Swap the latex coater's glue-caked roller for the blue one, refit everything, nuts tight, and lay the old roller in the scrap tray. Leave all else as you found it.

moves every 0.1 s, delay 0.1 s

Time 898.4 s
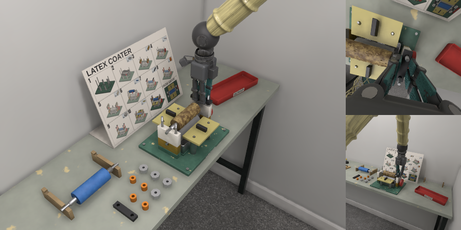C539 R523660472500600500561500580019e602518439

R500470498e514490492
R496463494e515487489
R492459488e512484484
R484465475e501485479
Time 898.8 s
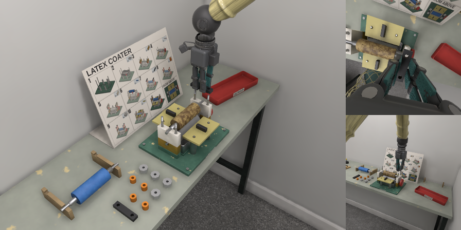C539 R522645471499600500560501580019e608513435

R477477462e489488477
R471489455e480491477
R470497454e476494478
R471501454e474496479
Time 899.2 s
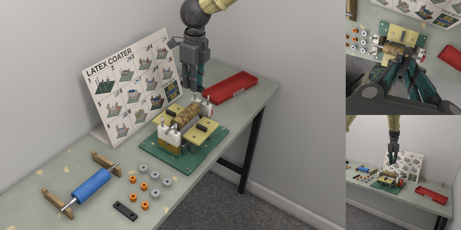C539 R511636455500600500560500580019e605507425

R470501454e475497479
R469501453e474499478
R469502453e474500477
R469503453e474501477
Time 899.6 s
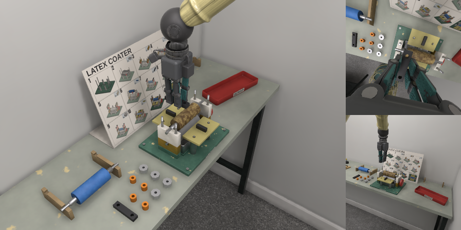C539 R498637435500600500560500580019e593506415

R470504454e473502477
R471506454e473503477
R471507454e473505477
R471509454e472507476
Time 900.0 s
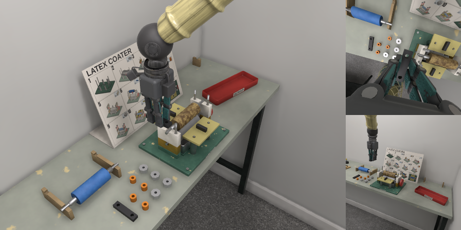C539 R486639415500600500560500580019e581506404

R471510455e472509476
R471513456e471510476
R472515457e471512476
R472519457e470515476
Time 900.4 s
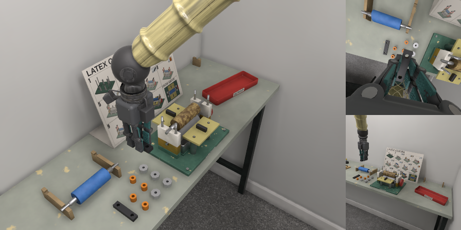C539 R473644395501600500560500580019e568510393

R473523458e470518477
R474528461e469520478
R477533464e469522479
R480539469e469525481
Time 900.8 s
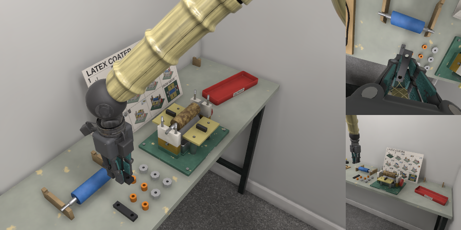C539 R461655377501600500560500580019e554517382

R483544475e470528485
R489548483e471529490
R493551489e473530493
R497550495e476529496
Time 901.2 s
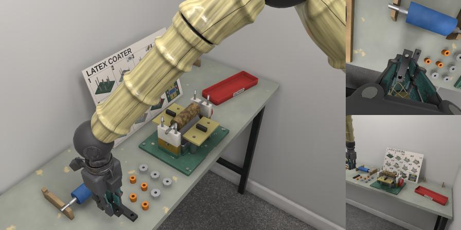C539 R455674367501600500561500580019e541530375

R500546500e480527499
R500532502e486519500
R500519501e492511500
R501507501e497504500
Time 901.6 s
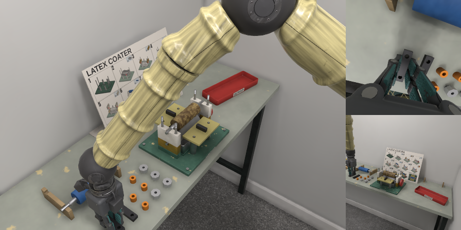C539 R454692367500600499561500580019e532541374

Re499501500
hold
R500502501
R500502501501500500537
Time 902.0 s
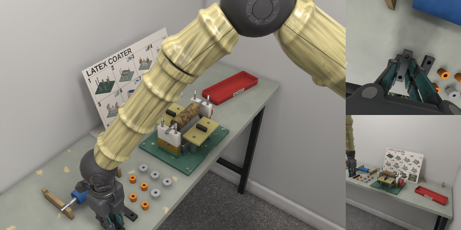C539 R455692367500600499561500580019e531542374

hold
hold
hold
R500496500500501500500
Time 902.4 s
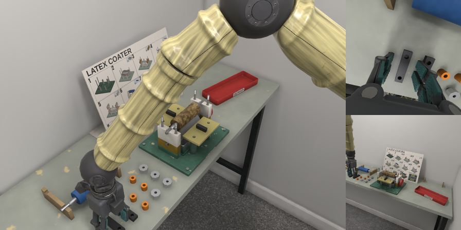C539 R455693367500600500561500579056e531542373

R501481500500504500500
R501463501500508500500
R503451504500513500500
R506448509500517500500e526468497
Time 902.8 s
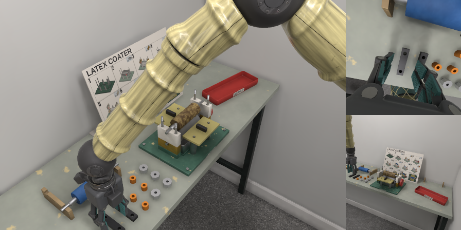C539 R455685367500600500565500576056e534537372

R509449515500519500500
R512451520500518500500
R516455526500518500500
R520460531500518500500
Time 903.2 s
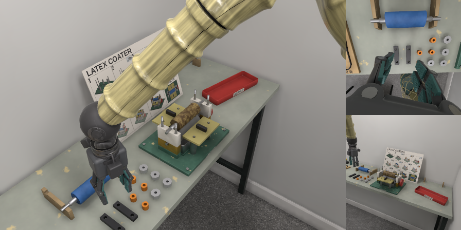C539 R459661374499600500585501553056e546523371

R522465535500518499500
R523470538500518499500
R526475541500519499500
R527479544500519500500e524484513
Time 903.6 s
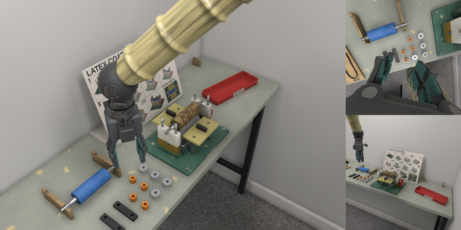C539 R469646390500600500596500528056e559512372

R528483545500518500500
R528486546500518499500
R528489545500518499500
R528492545501518499500
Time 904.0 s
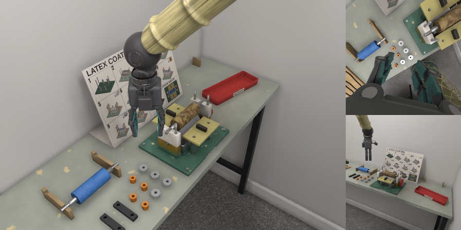C539 R481639410500600499600500501056e568506378

R529494546501518500500
R529496546500518500500
R529497546500518499500e510497515
R529499546501518499500
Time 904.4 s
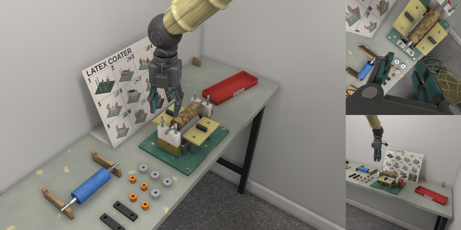C539 R494637430499600499596500474056e574503383

R529500546501518500500
R527501543501518500500
R522506534500517499500
R514515523500515499500
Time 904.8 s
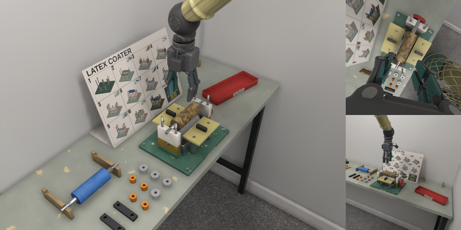C539 R506637449499600500586500449056e578503389

R506529512501509500500
R502542503
R500550500e478520518
R500550500e478522519
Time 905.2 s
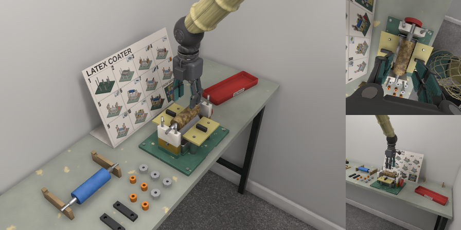C539 R508651453500600500579500439056e572508394

R500540499e483519515
R500527498e488513510
R500513498e494507505
R500503499500500500500e498502502
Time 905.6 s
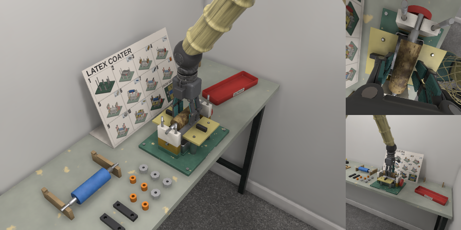C539 R508667453500600500580500439056e565516401

hold
hold
R500500499500500500460
R500500499500500500460
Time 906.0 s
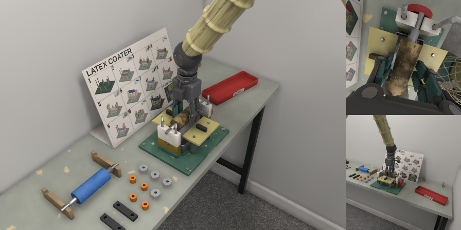C539 R508667453500600500580500439056e564516401

R500500499500500500460
R501500500500500500490
R500498500500500500490
R500491500500500500490
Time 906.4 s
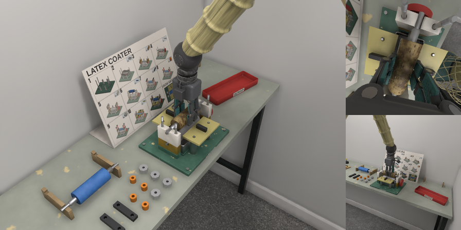C539 R508667453500600500580500439042e564516401

R500481500
R501467501
R503457503501501500500
R510456514500502500500
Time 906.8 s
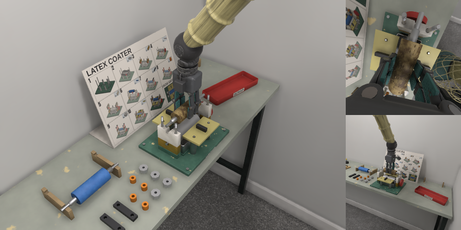C539 R509658454500600500579500439042e567512399

R518462526500503500500e525486504
R523472536500503500500e524491514
R526481541500503500500
R528487542500503499500
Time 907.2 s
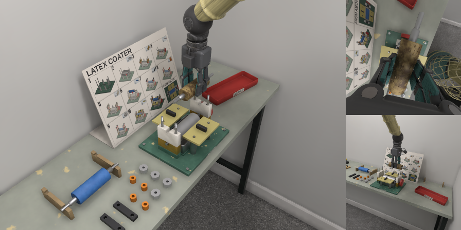C539 R517643466499600500577500436042e578506399

R529490543500503499500
R529493545501503500500
R531496545501503500500
R531498545500503500500e516506528
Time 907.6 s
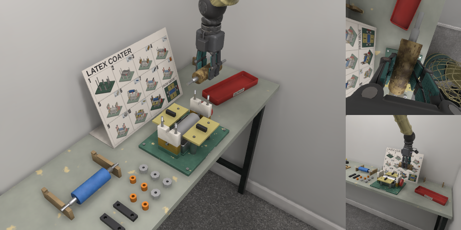C539 R529640485500600500574500433042e585506409

R530499544500503500500e516508529
R529501544501503500500e514510528
R529504544501503499500e512512527
R529508543501503499500
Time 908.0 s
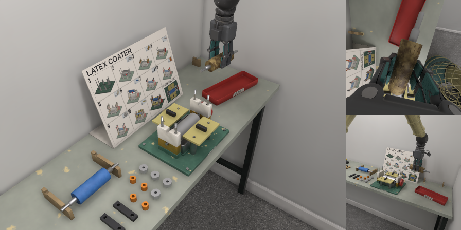C539 R541640502499600499571500430042e592510421

R528512542501503500500
R527518540501503500500
R525525537500503500500
R522533532500503500500
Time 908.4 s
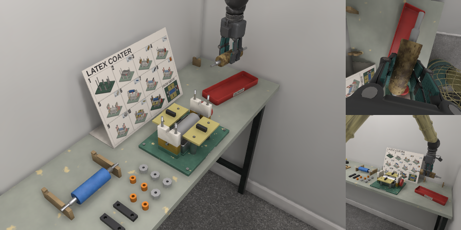C539 R554648523500600499568499426042e596517434

R517539526501503500500
R512545518501503500500e498527528
R507546510501503500500e496527525
R503539504
